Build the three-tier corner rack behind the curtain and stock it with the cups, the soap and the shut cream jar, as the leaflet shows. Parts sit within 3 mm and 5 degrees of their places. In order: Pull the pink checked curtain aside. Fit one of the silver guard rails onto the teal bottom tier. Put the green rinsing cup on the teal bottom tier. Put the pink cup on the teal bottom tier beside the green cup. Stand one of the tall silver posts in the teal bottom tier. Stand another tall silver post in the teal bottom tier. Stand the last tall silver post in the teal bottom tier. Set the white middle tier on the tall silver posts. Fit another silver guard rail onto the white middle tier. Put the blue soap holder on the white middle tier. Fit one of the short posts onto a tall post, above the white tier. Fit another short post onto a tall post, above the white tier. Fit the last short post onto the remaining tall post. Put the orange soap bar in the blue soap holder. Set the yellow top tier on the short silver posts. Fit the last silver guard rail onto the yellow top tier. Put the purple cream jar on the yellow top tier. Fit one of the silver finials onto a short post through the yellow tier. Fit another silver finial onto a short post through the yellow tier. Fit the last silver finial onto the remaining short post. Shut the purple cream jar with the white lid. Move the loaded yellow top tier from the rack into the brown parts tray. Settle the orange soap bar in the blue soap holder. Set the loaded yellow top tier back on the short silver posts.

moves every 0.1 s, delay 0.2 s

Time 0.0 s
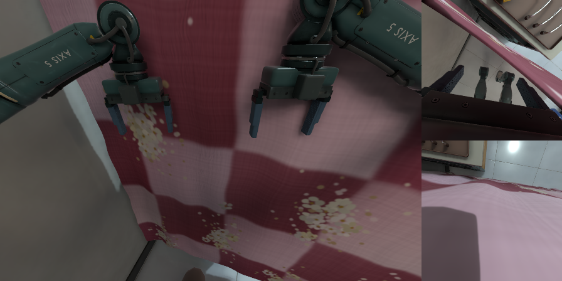C532 R539536315500600500600500509110e602515294 L458543331500600501600500509110e405521291 E495532

hold
E506491
E521467
E543433
E565400
E581375
E588365
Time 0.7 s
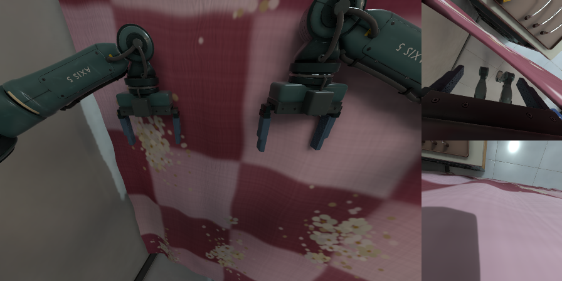C525 R545539311500600500600500502110e606518286 L466545333500600501600500502110e410524296 E499526

E585369
E571390
E550423
hold
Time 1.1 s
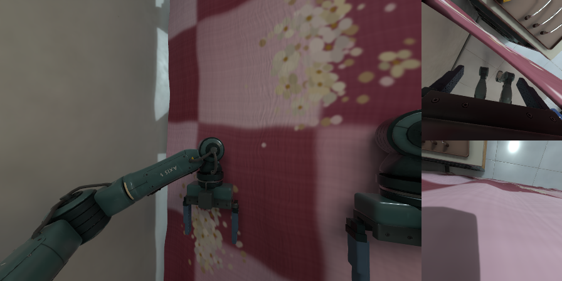C495 R572553291500600500595500468110e621532246 L505559338500600501595500468110e440537323 E519495

hold
hold
hold
hold
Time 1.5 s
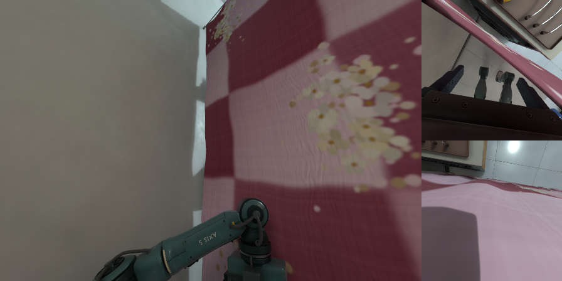C479 R582559280500600500588500452110e623538228 L524565338500600501588500452110e457544334 E528480

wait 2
E493500
E472500
E442500
E408500
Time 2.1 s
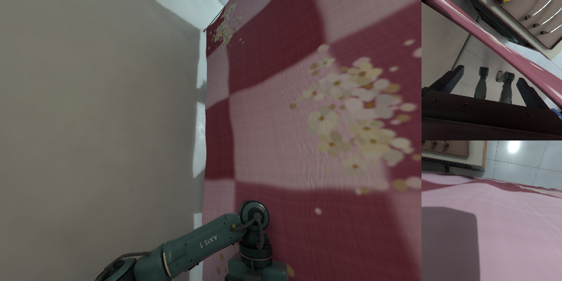C479 R581559281500600500588500453110e623538229 L523566338500600501588500453110e456544334 E528480

E379500
E359500
E350500
E353500
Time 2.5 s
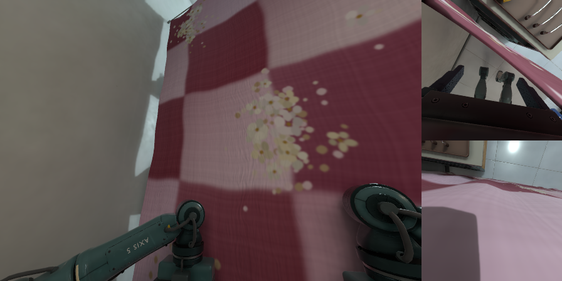C479 R555559308500600500599500490110e613538275 L479566339500600501599500490110e419544309 E506480

E368500
E394500
E428500
hold
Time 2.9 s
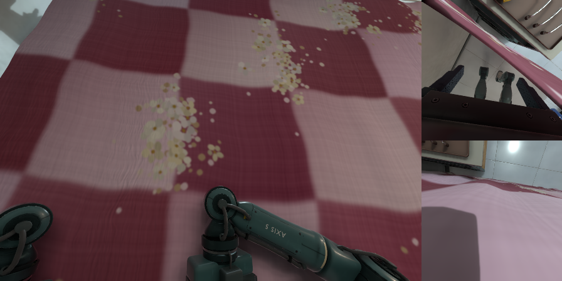C479 R499559325500600500587500549110e565538331 L420566306500600501587500549110e387544248 E471480

hold
hold
hold
hold
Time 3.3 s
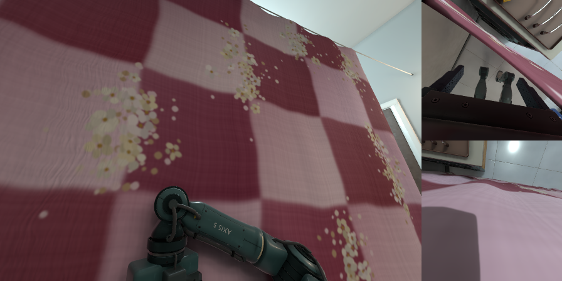C479 R481559323500600500577500564110e545538342 L406566290500600500577500564110e385544227 E460480

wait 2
E498508
E493531
E485563
E477597
E472621
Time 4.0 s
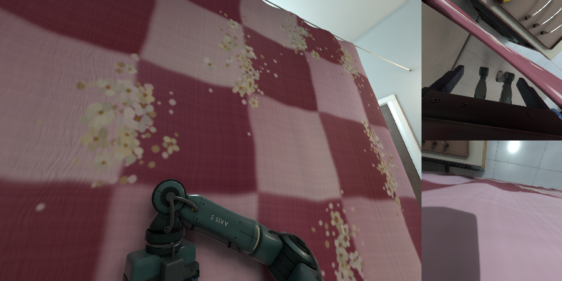C483 R480558322500600500576500565110e543537342 L405564288500600500576500565110e385542224 E459484

E469630
E471623
E476600
E485565
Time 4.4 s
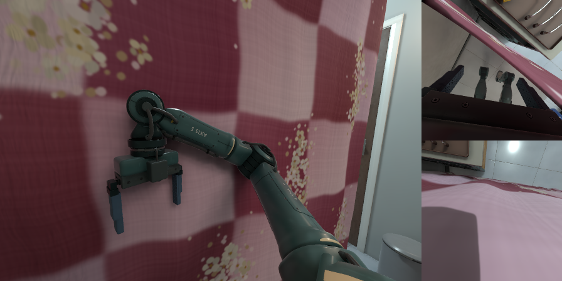C511 R469545316500600500568500573110e530524343 L399552274500600500568500573110e386530208 E452512

hold
hold
hold
hold
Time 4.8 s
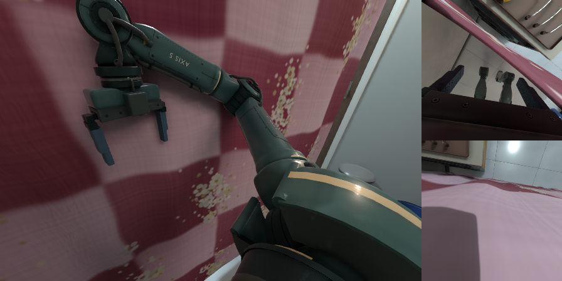C527 R463538315500600500563500578110e522517346 L396545268500600500563500578110e387523202 E449528

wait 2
E499500
E488486
E466459
E439425
E418399
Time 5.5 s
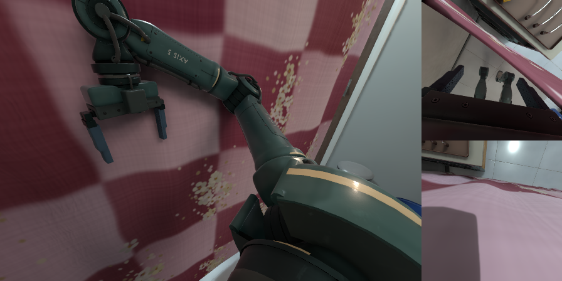C527 R462538315500600500562500579110e520517346 L395545267500600500562500579110e388523200 E448528

E411391
E421404
E446435
hold
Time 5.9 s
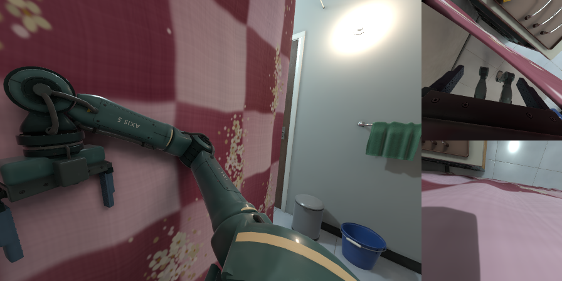C507 R438547298500600500537500593110e485526346 L388554234499600500537500593110e400532168 E431507

hold
hold
hold
hold
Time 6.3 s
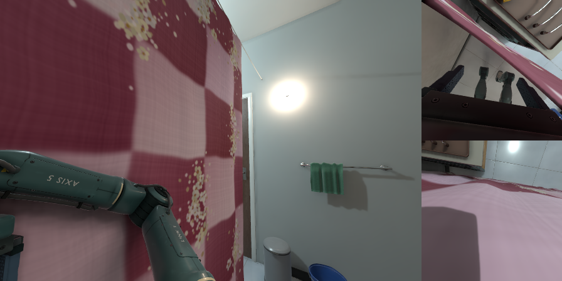C494 R425553287500600500519500598110e462532341 L388559214499600500519500598110e412538151 E421495

hold
E501500
E510505
E529517
E556534
E586551
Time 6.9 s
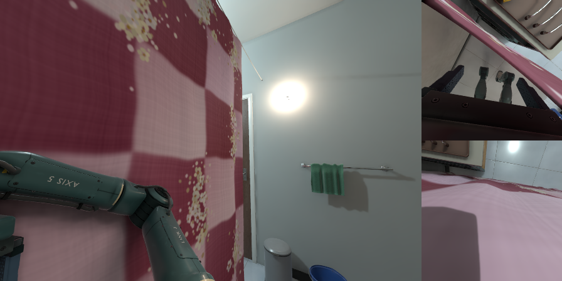C494 R426553288500600500520500598110e464532342 L388559215499600500520500598110e411538152 E421495

E614568
E637582
E655593
E666599
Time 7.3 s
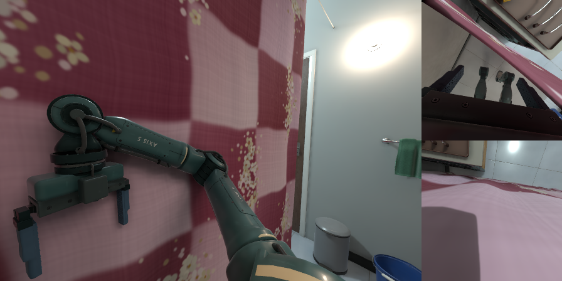C507 R453547309500600500554500584110e509526346 L392554256500600500554500584110e390532189 E442507

E671602
E668600
E658595
E641585
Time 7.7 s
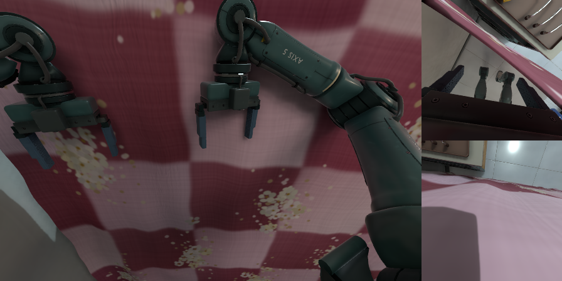C531 R520536321500600500596500529110e586516314 L438543320500600501596500529110e393521270 E483532

E619571
E591554
E560536
hold
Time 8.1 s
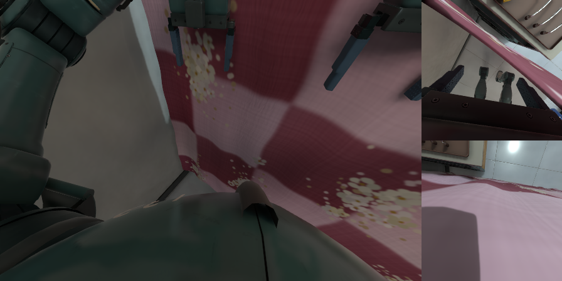C551 R570529299500600500596500470110e620508255 L501535344500600501596500470110e436514327 E517552

hold
hold
hold
hold
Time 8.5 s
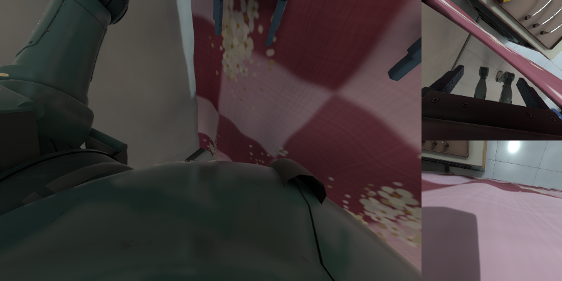C557 R579527289500600500590500456110e623506239 L519534344500600501590500456110e452512337 E526557

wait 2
E508495
E531482
E564463
E597443
E621429
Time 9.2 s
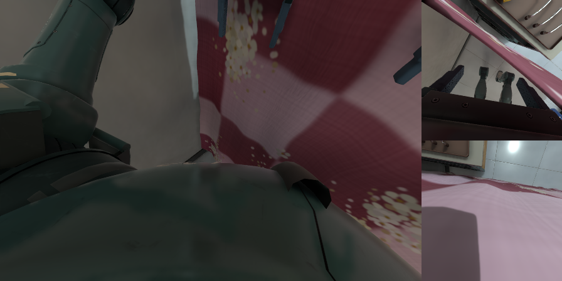C555 R581527286500600500588500453110e623506234 L523534343500600501588500453110e456512339 E528556

E630423
E623427
E600441
E565461
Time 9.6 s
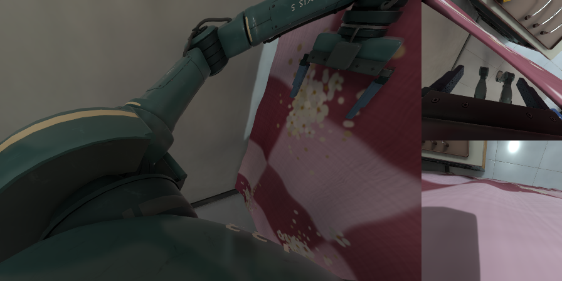C540 R597533241500600500559500419110e611512176 L569539317500600500559500419110e507518343 E554541

hold
hold
hold
hold
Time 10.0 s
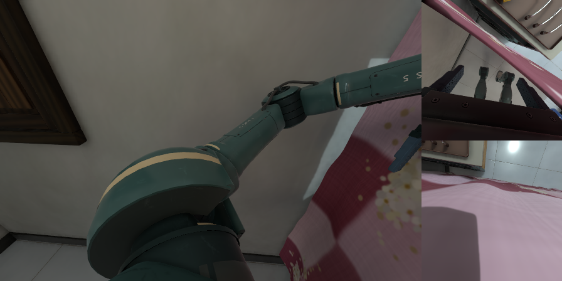C528 R595537205500600500528500404110e587517139 L595544286501600500528500404110e546522332 E574529

hold
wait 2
B496501493
B489503479
B480506462
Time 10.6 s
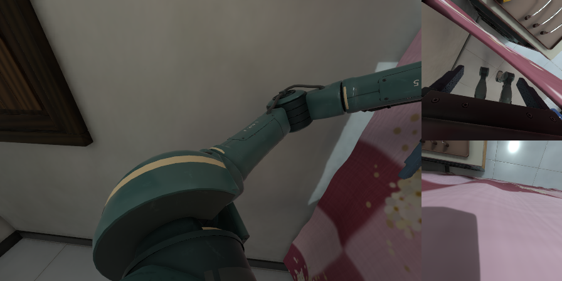C528 R595538203500600500526500403110e585517137 L596544285501600500526500403110e547523331 E574529

B472509447
B466511437
B464512432
B464512432
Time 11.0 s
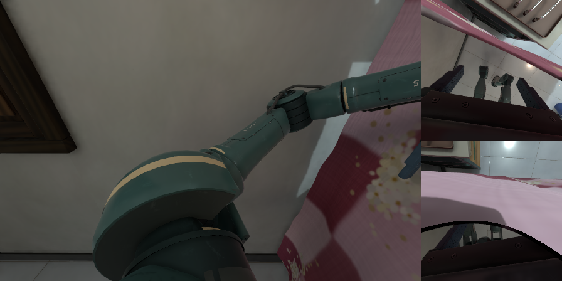C528 R595538203500600500526500403110e589517140 L596544285500600500526500403110e546523332 E574529

B467511436
B472509446
B479506460
B488503477
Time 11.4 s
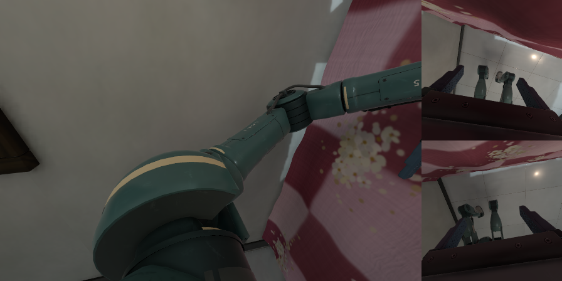C528 R595538203500600501526500403110e589517139 L596544285501600500526500403110e547523332 E574529

hold
hold
hold
hold
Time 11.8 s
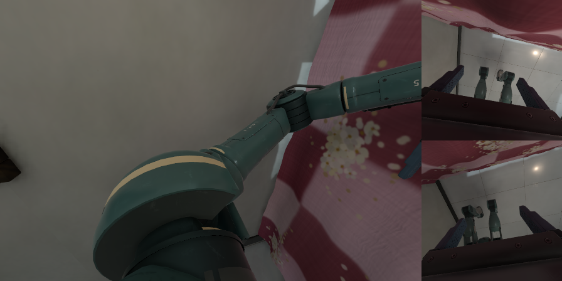C528 R595538203500600501526500403110e585517137 L596544285501600500526500403110e547523331 E574529

hold
hold
hold
hold
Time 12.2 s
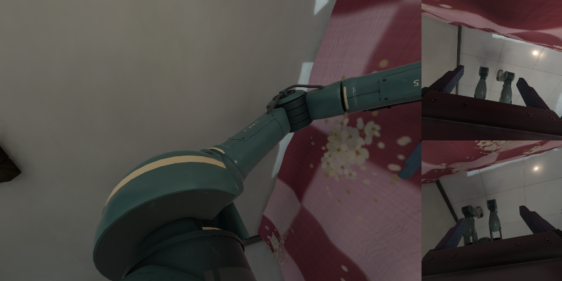C528 R595538203500600500526500403110e585517137 L596544285501600500526500403110e547523331 E574529

hold
R500499500 L500499500
R500495500e500495500 L500495500e500495500
R500490500e500490500 L500490500e500490500
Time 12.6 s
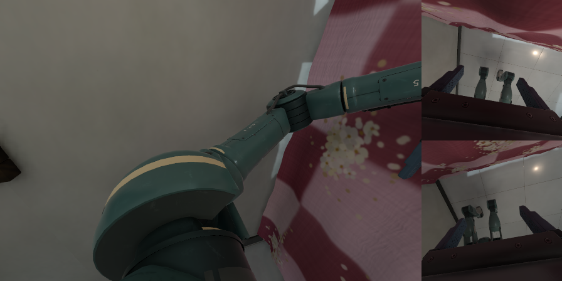C528 R595538203500600500526500403110e585517137 L596544285501600500526500403110e547523331 E574529

R500485500e500484500 L500484500e500484500
R500480500e500480500 L500480500e500480500
R500475500e500477501 L500475500e500476499
R500474500e500477501 L500474500e500477499
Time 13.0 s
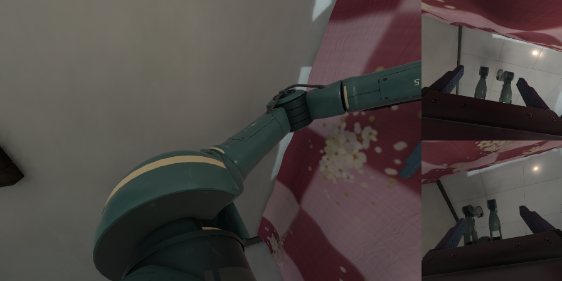C528 R595537203500600500526500403110e585518137 L596544285501600500526500404110e547524331 E574529

R500475500e500477501 L500476500e500478499
R500477500e500478500 L500478499e500478500
R500479500e500478500 L500479499e500478500
R500479500e500479500 L500478500e500478500
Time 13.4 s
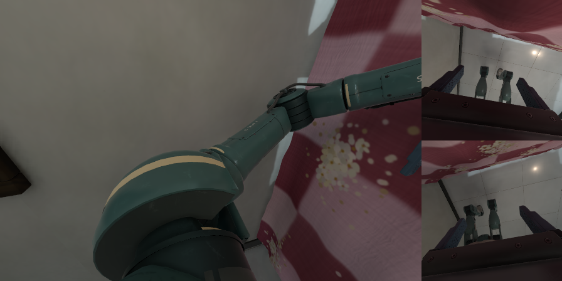C528 R595536203500600500526500404110e585517138 L596543285501600500526500404110e547523330 E574529

R500480500e500480500 L500480500e500480500
R500480500e500480500 L500480500e500480500
R500480500e500480500 L500480500e500480500
R500481500e500480500 L500481500e500480500
